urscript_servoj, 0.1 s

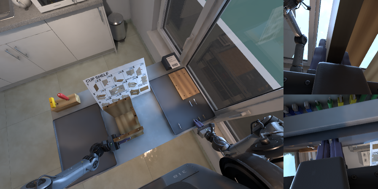R joints -2 52 -112 68 72 -17 -99, 140 -438 22, 77 -1 -64, 1 100 0, 6. L joints 30 33 -118 64 43 55 -129, 248 59 126, 0 -100 2, 100 0 0, 20. Torso joints 654. Base. Camera 209 -21 959, 30 -13 -94, -40 -92 0
servoj([-0.0265, 0.9083, -1.9545, 1.1855, 1.2598, -0.3042, -1.7194]) # right
rq_move(238) # right
servoj([0.5168, 0.5799, -2.0537, 1.1216, 0.7590, 0.9651, -2.2487]) # left
rq_move(200) # left
set_torso([0.654])
set_base([0.000, 0.000, 0.0000])

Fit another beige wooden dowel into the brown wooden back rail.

servoj([-0.0231, 0.9157, -1.9559, 1.1995, 1.2608, -0.3049, -1.7263]) # right
rq_move(241) # right
servoj([0.5248, 0.5834, -2.0619, 1.1318, 0.7553, 0.9562, -2.2494]) # left
rq_move(255) # left
set_base([0.000, 0.000, 0.0001])
